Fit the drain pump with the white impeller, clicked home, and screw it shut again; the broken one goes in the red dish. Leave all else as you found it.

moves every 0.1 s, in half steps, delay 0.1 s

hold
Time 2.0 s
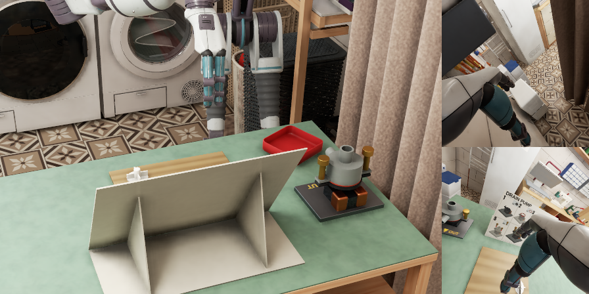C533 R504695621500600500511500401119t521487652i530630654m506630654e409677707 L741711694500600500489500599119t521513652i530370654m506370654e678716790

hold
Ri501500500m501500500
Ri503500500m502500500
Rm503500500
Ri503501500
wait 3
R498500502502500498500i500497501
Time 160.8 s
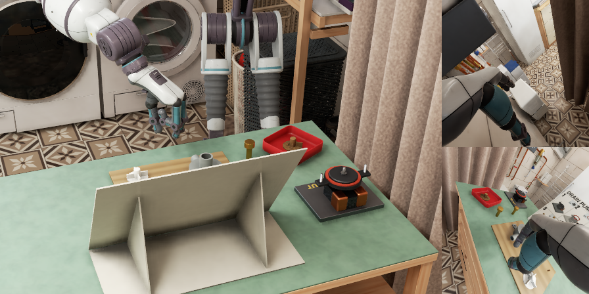C533 R475737638501600500587499451016t522533653i523584655m509555593e380662735 L741711694500600500489500599119t521513652i530370654m506370654e678716790

R439498417500490502500
R446498426500490502500
R458498445e521502472
R470498463500496502500e514498481
R486498482e507498491
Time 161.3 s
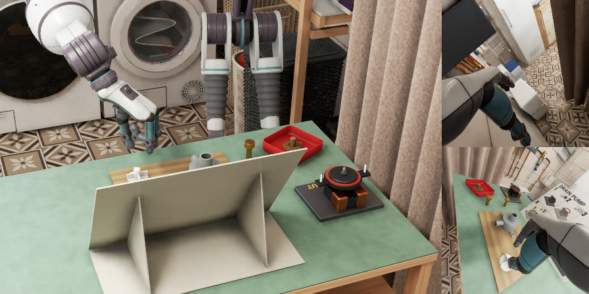C533 R461736620500600500591500458016t522533653i523584655m509555593e385665727 L741711694500600500489500599119t521513652i530370654m506370654e678716790

Re502500496
R500500500498500500500
hold
hold
R500520498500502500500
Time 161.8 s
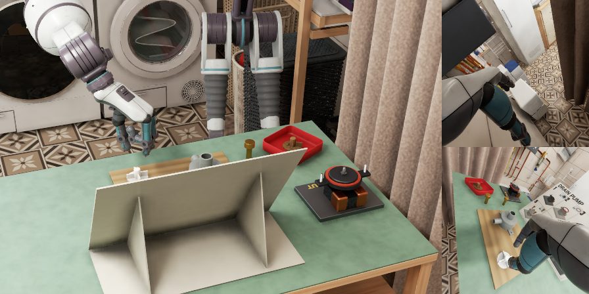C533 R460736619500600500591500459016t522533653i523584655m509555593e386665726 L741711694500600500489500599119t521513652i530370654m506370654e678716790

R502542496500504500500t500501500i500497500
R502560496500504500500t500502500i500496499m500500499
R500560496500504500500t500509498i501490497m500500497
R498554498t500502500i500499500m499500500
R500542500t500505499i501495499m500499499
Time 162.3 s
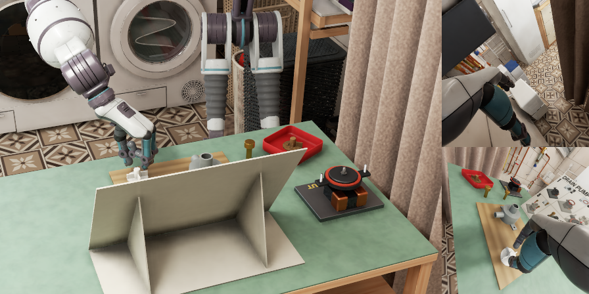C533 R460748618500600500590500456008t522538652i524577653m509555591e388669725 L741711694500600500489500599119t521513652i530370654m506370654e678716790

R500522500t501509498i502491498m500500496
Rt500498501i500503501m500500501
hold
Rt500498501i499503501m500500503
Rt501510497i501490497m500500498
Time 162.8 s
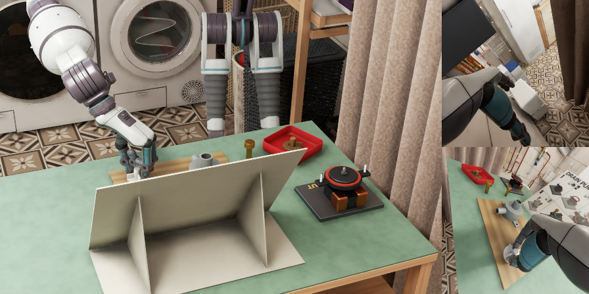C533 R460752618500600500590500456009t522537653i524579655m508554593e389672725 L741711694500600500489500599119t521513652i530370654m506370654e678716790

Rt502520494i503481494m500499496
Rt499501501i499500501m500500501
Rt500502500i500499500m500500501
Rt501510497i501491497m500500498
Rt502519493i503482493
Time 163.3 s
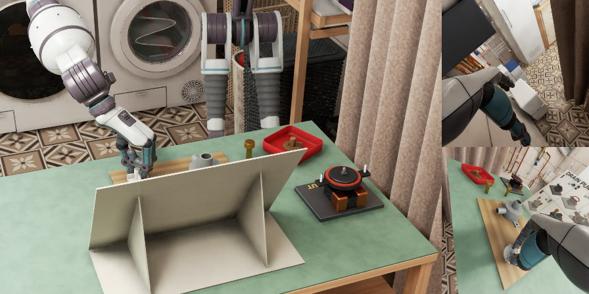C533 R460752618500600500590500456002t522542653i524575654m509554592e389672725 L741711694500600500489500599119t521513652i530370654m506370654e678716790

Rm500500496
Rt502518494i503482494m500500496
Rm500500496
Rm500500496
Rm500500496
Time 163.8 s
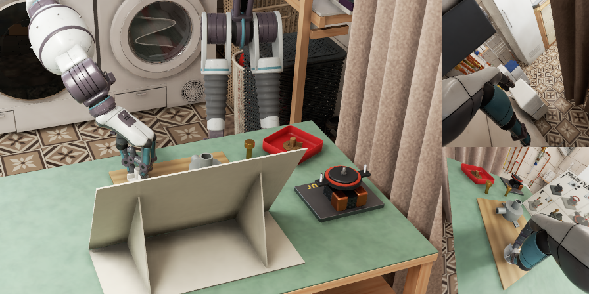C533 R460752618500600500590500456000t521544652i524574654m509554585e389672725 L741711694500600500489500599119t521513652i530370654m506370654e678716790

hold
Rm500500496
R498490500e496488500
R498476500
R500458498m500501499
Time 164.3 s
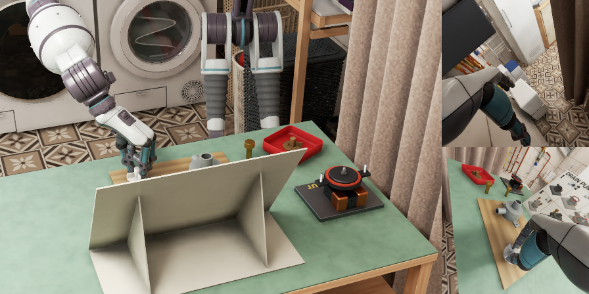C533 R460751618500600500590500456000t521544652i524573654m509554580e389671725 L741711694500600500489500599119t521513652i530370654m506370654e678716790

R504448498500502500500
R521434496500504500500
R539424494500506500500
R557418490500506500500e510470479
R570424488502506500500e517470472
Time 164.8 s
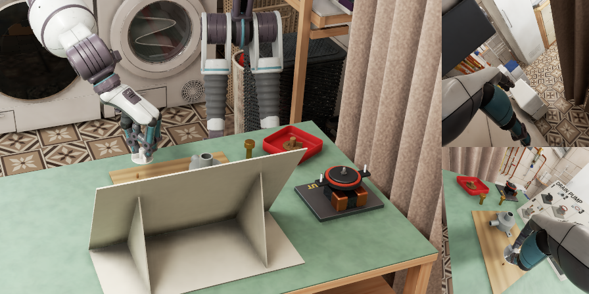C533 R465735617500600500588500453000t521544652i524573654m509555579e387666725 L740711694500600500489500599119t521513652i530370654m506370654e678716790

R586438485500508500500
R596460486500510500500
R606476485500510500500
R606488483500512500500e548496449
R608498486500512500500e552498449
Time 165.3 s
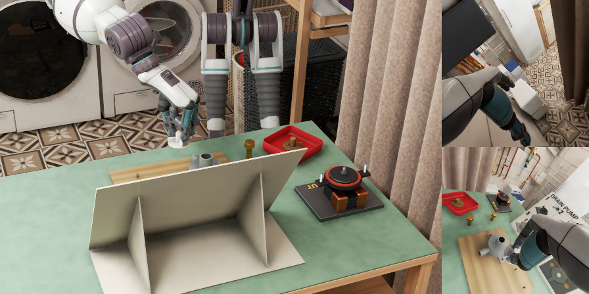C533 R488723614500600501584500446000t521544652i524573654m509555579e395662715 L741711694500600500489500599119t521513652i530370654m506370654e678716790

R608498486498510500500e554500452
R610500488498508500500e558504452
R610502488498510500500e562504450
R608502488500510500500e566504453
R608498488498510500500e569502453
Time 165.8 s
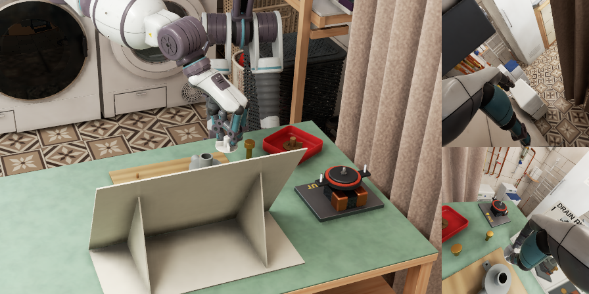C533 R516724610500600501579500438000t521544652i524574654m509555579e409662702 L741711694500600500489500599119t521513652i530370654m506370654e678716790

R608500488498510500500e573502456
R608504488498510500500e579504456
R610502486498508500500e583504457
R612500484498508500500e589502459
R612502484500512500500
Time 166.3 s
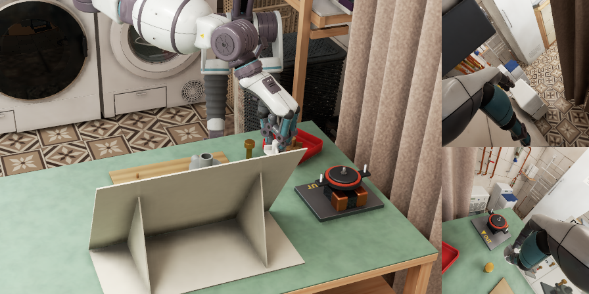C533 R544723606500600500574500432000t521544652i524574654m509555579e429662690 L741711694500600500489500599119t521513652i530370654m506370654e678716790

R611496482498512500500
R608500484498510500500
R606502485498508500500t504518494e595500474
R598506487498508500500e591498480
R584514489498506500500e580502487
